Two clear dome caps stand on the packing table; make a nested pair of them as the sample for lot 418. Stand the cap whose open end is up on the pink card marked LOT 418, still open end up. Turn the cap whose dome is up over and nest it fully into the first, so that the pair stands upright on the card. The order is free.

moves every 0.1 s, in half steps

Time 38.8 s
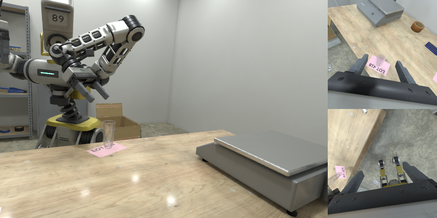C511 R356510419500600500403500524110e302486455 L446531422574564478471500404078e463466464

L472432509
L482456505
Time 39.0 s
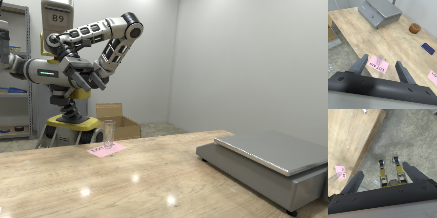C511 R356510420500600500403500524110e302486455 L443524423574564477470500405078e461463468

L493478501
L497494501500500500505
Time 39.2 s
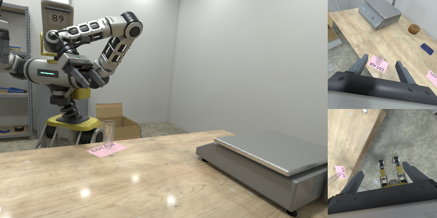C511 R356510419500600500403500524110e302486455 L442522423574564477470500404080e461462469

L500500500
hold
hold
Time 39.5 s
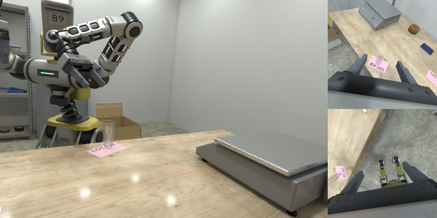C511 R356510419500600500403500524110e302486455 L442522423574564477470500404083e461462469

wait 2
L500500500500500500503
hold
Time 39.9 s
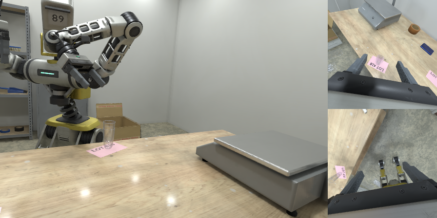C511 R356510419500600500403500524110e302486455 L442522423574564477470500404086e461462469

L500500500500500500494
hold
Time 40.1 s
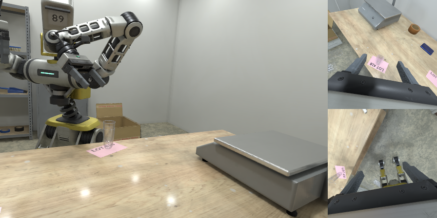C511 R356510419500600500403500525110e302486455 L442522423574564477470500404084e461462469

hold
hold
